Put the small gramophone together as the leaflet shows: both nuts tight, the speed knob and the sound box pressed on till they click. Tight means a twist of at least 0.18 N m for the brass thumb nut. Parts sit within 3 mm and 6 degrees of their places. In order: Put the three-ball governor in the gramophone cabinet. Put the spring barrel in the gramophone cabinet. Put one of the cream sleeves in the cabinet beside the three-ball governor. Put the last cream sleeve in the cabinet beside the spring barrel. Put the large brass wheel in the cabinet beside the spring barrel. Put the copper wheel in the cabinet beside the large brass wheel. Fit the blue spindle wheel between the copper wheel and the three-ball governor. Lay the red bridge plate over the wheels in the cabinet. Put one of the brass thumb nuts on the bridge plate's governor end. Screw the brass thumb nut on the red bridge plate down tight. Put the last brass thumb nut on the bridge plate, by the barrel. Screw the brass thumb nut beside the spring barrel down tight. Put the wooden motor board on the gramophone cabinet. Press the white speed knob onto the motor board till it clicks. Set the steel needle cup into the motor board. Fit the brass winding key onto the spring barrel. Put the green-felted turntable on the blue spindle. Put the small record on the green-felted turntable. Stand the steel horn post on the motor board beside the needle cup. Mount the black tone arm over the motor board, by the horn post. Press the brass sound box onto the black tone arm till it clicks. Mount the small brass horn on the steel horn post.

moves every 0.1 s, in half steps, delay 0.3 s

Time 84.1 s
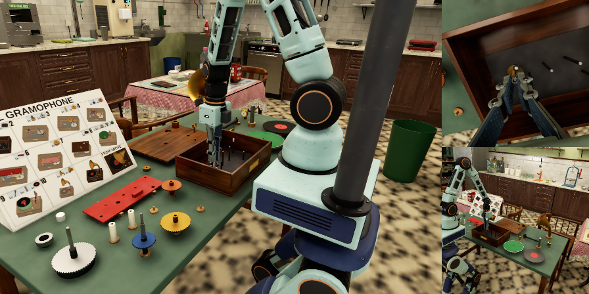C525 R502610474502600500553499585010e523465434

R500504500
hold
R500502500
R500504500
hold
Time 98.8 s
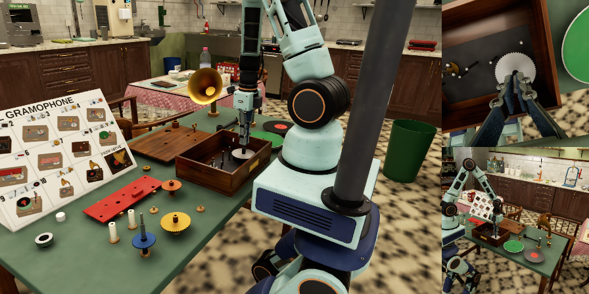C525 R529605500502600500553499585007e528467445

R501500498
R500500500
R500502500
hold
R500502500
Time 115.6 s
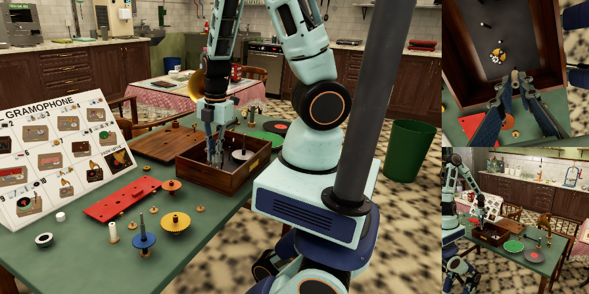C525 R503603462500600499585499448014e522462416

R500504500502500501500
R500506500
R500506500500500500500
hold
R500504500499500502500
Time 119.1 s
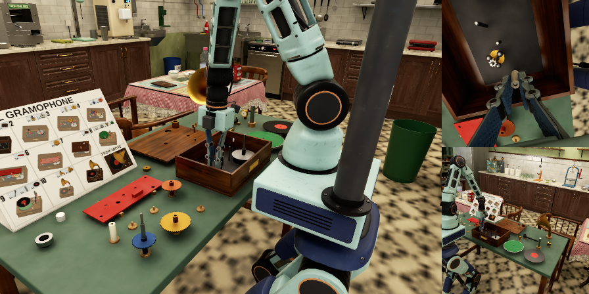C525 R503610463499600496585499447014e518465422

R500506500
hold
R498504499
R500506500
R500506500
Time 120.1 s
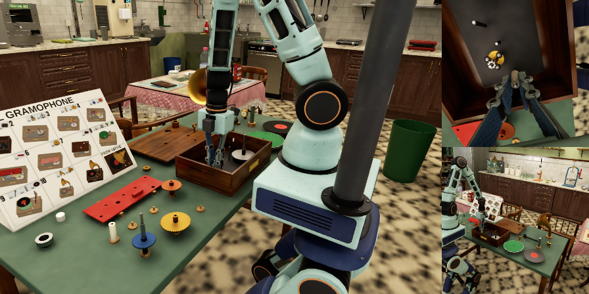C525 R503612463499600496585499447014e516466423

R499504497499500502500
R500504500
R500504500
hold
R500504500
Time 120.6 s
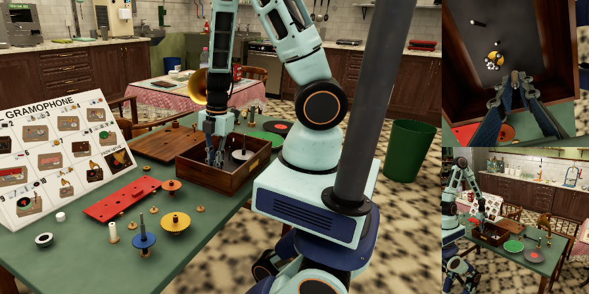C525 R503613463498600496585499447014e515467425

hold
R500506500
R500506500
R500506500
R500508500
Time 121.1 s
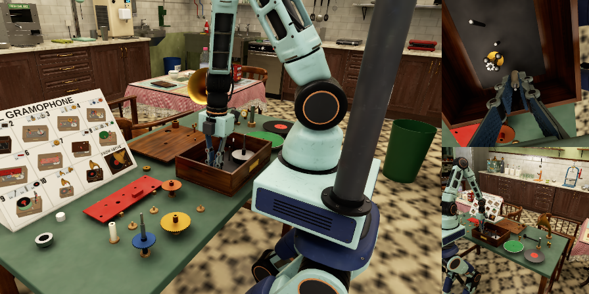C525 R503614463498600495585499447014e515467426

hold
R500506500
R500504500
R500504500498500499500
R500500500500500500500
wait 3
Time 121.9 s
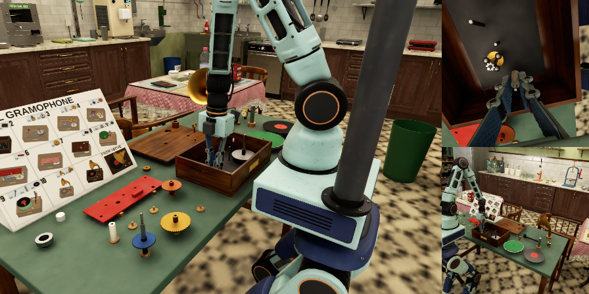C525 R503615463498600495585499447014e515467426

hold
R500500500500500500516
hold
hold
hold
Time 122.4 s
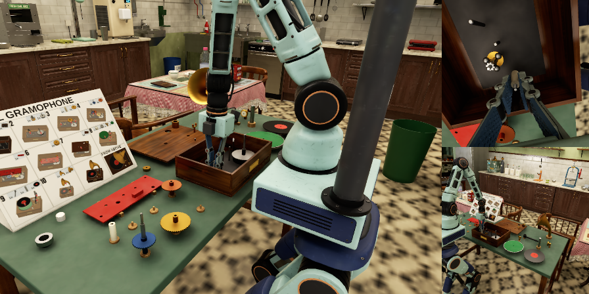C525 R503615463498600495585499447014e515467426

hold
hold
R499478502
R500450500501500498500
R499426497504500497505
R497414494504500497500
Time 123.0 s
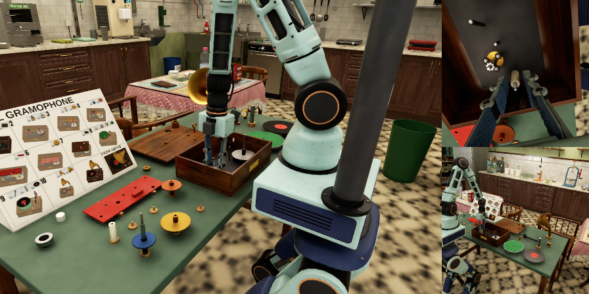C525 R503614463498600495585499447030e515467426

R486430479502500496500
R471454462502500496497
R451482444
R438500433
R432504427
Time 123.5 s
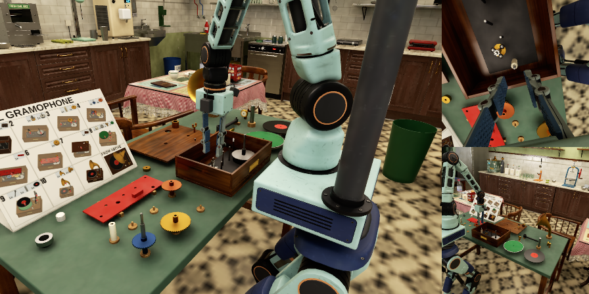C525 R501595460499600498585500447035e530458413

R433502426
R435502427
R436504425
R433502426e475516457
R433500426
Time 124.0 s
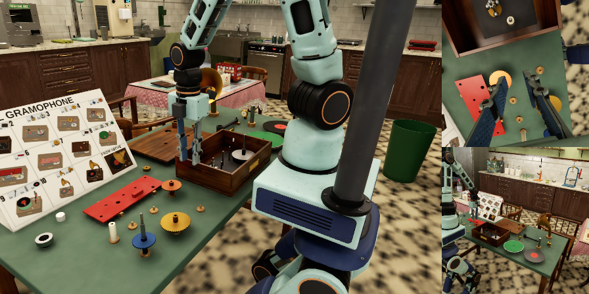C525 R484594441501600499585499447032e529459404

R435502427
R435502427
R434502424
R436502425
R436502425
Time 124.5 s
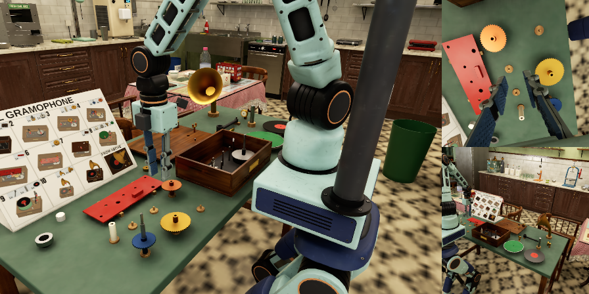C525 R465595420501600499585499447032e522464392

R438506429
R447524438
R461548454
R475574471
R487588486
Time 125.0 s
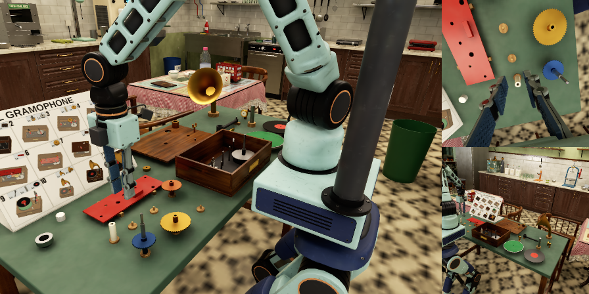C525 R448596400501600499585499447032e514472381

R496572495
R500544500
R503518499
hold
R499500502
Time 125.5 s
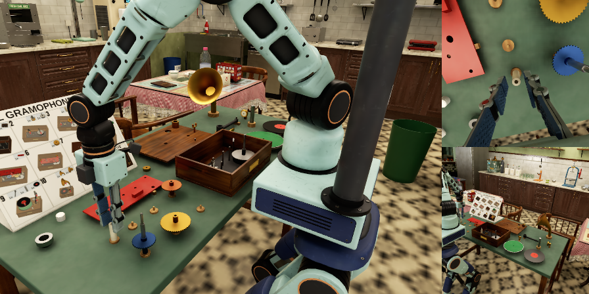C525 R443615394501600498585499447032e503483376

R499500502
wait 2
R501498498500500500496
R499498497500500500492
hold
R500500500
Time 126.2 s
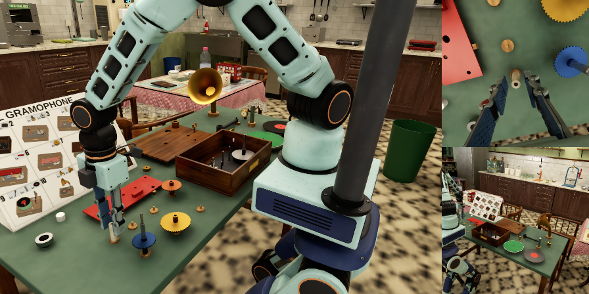C525 R443616394500600498585499447032e502484376

hold
R500500500500500500476
hold
hold
hold
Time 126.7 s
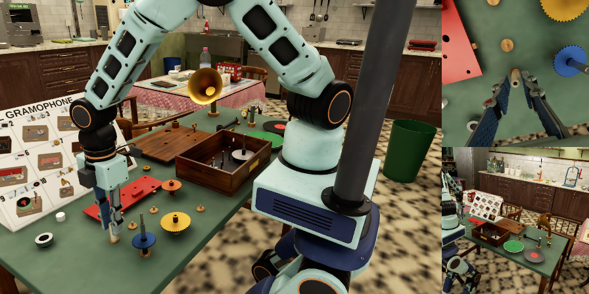C525 R443616393500600498585499447024e502484376

hold
hold
hold
hold
hold
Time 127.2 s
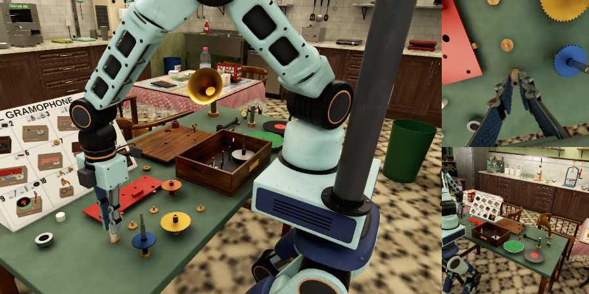C525 R443616393500600498585499447014e502484376

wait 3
R500476500e514490494
R500448500
R505424507
R508410518
R515406526
R523416533
R533438549
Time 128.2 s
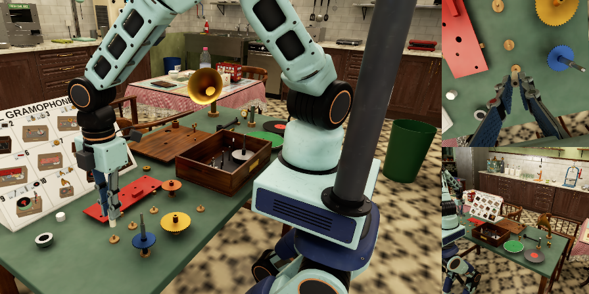C525 R443603395499600498585499447014e507479376

R540462565
R547484577501498498500
R552494585501496498500
R555500584
R555502584501498498500
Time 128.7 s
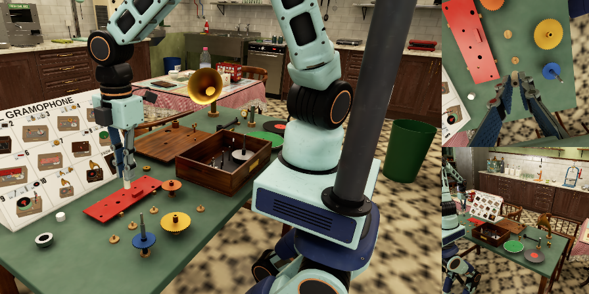C525 R452586408499600498585499448014e520467385

R554502581501496498500
R554502581e514488530
R552500580500498500500
R552500580500496500500
R555502584
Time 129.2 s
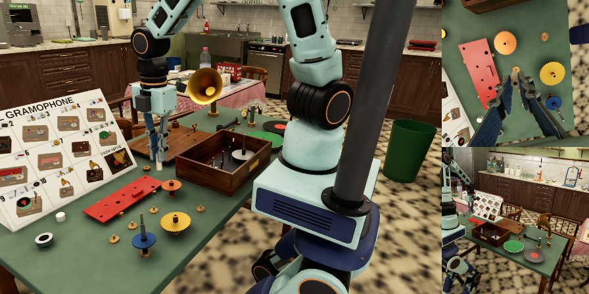C525 R467586431500600498587499450014e526461397

R556502587503498499500
R553500583503496499500
R556500582
R553498583501498498500
R551498584501498498500
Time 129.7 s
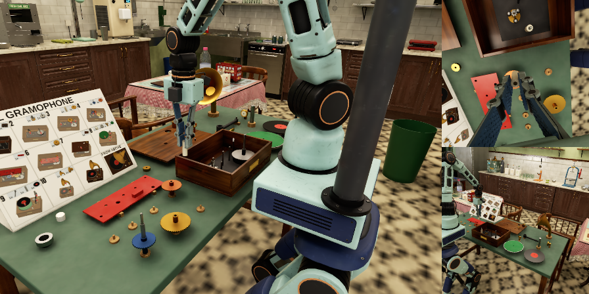C525 R482586454500600498588499453014e529459407

R551498586501496498500
R552498585e482510534
R554500581502498501500
R553502583502496501500
R552502585
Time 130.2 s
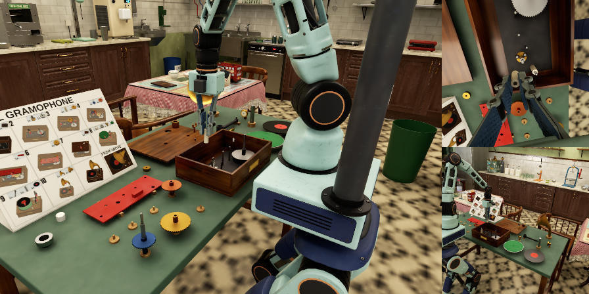C525 R497586478500600497590498456014e527460417

R550500585501498498500
R553500583503498499500
R555504579503496499500
R543522564
R528542545
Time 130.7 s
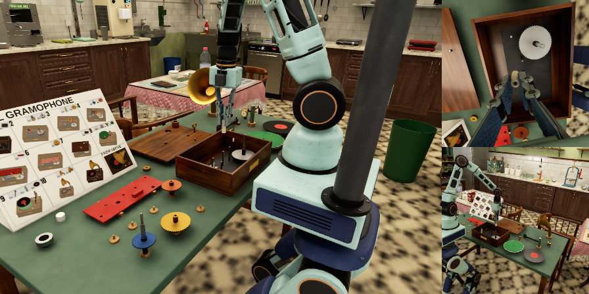C525 R512586501500600497591499458014e523464430

R513546523
R503536506
R501518498
hold
R500500500
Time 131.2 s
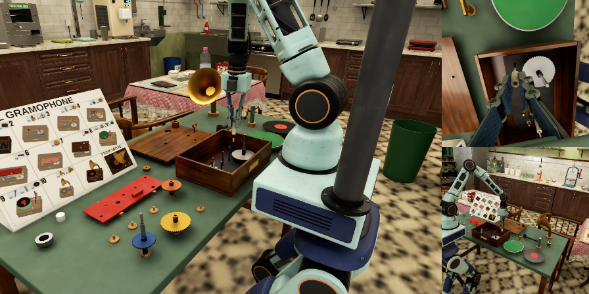C525 R521594514501600498591498459014e519471444

hold
hold
R498502499
hold
R500504500
R502504501
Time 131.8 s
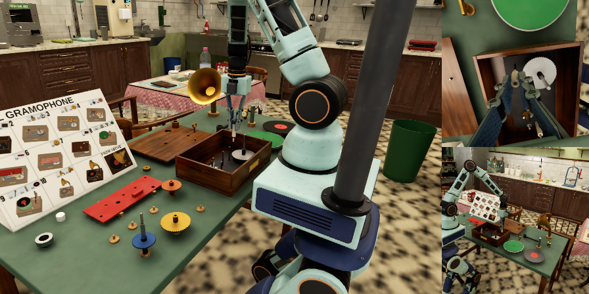C525 R521596513501600498591499459014e519471445

R502504501
R500504500e493504501
R500506500
R498506499
R500508500
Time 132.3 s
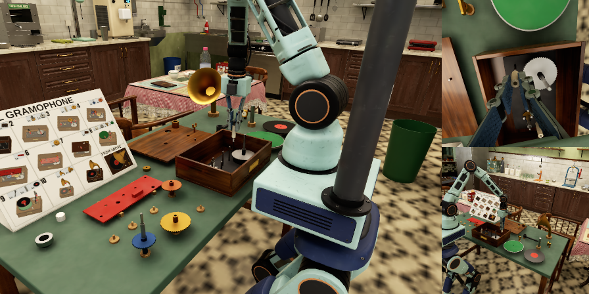C525 R521597513501600498591499459014e518472445

R500508500
R501508498
R501506498
R499506497
R499506497
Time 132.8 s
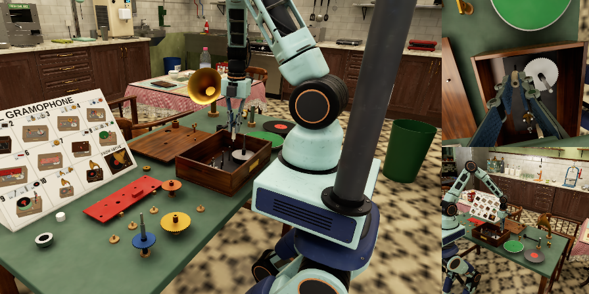C525 R520599513501600498591499459014e517473446

hold
R501504498
R500504500
R500504500
R500504500
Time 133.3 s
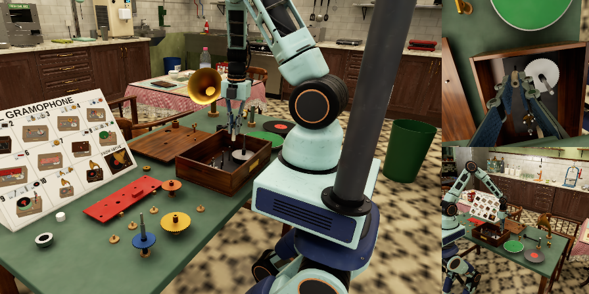C525 R521600513501600499591499459014e517473446

hold
R500504500
R500504500
R500506500
R500508500
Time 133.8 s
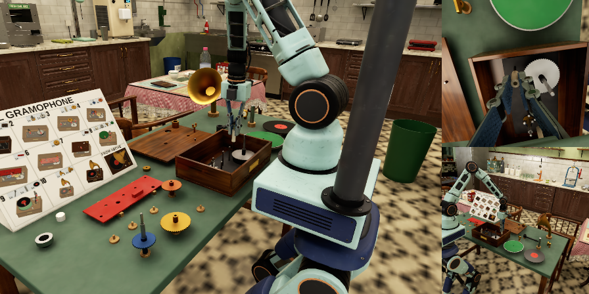C525 R521601513501600498591499459014e516474447

R500500500
hold
hold
hold
hold
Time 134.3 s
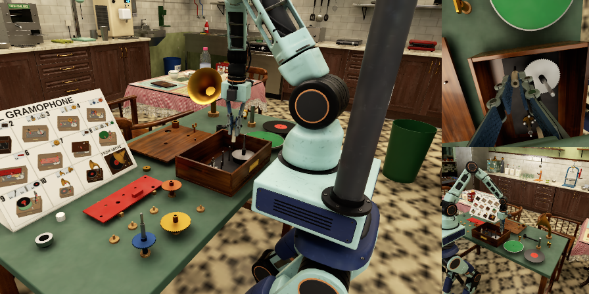C525 R521601513501600498591499459014e516474447

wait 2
R500502500
R500504500
R500506500
R500508500
hold
R500506500
hold
R502506501
R503506499
R499506497
hold
R498506499
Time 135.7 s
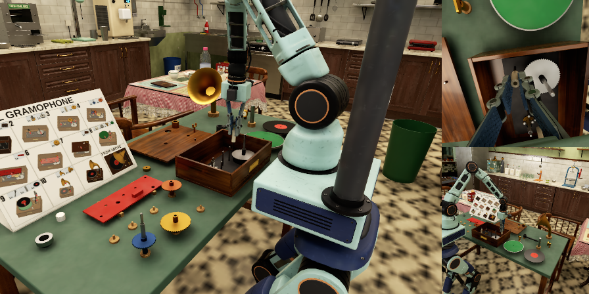C525 R521601513500600498591499459014e517474448

hold
R497506501
hold
R499506502
R501506503
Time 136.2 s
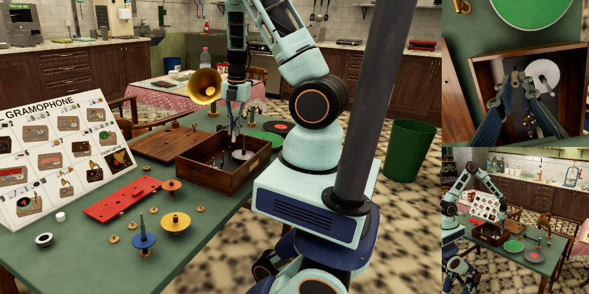C525 R521601513501600499591499459014e516474447

hold
hold
R504506502500500500500
hold
R503506499
R502506496
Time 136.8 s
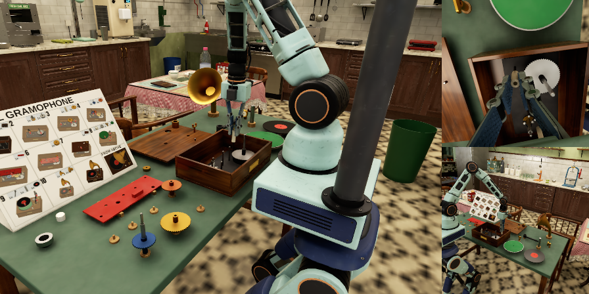C525 R521601514501600498591499459014e516474448

hold
R502506496
R500506496
R498508495
hold
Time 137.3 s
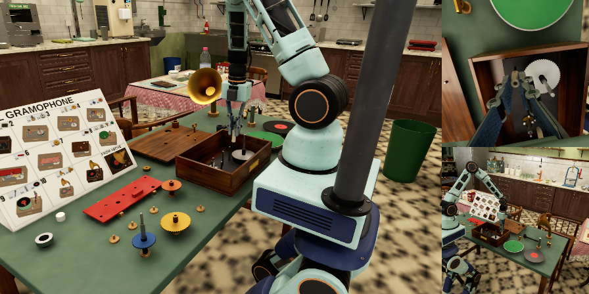C525 R521601513500600499591499459014e517474448

R497506496
R496506498
R496508498
hold
R497506501
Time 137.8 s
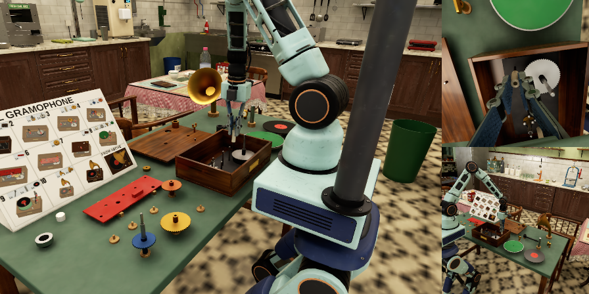C525 R521601513501600499591499459014e517474447

hold
R500506500
R500502500
R500502500
R500504500
R500506500
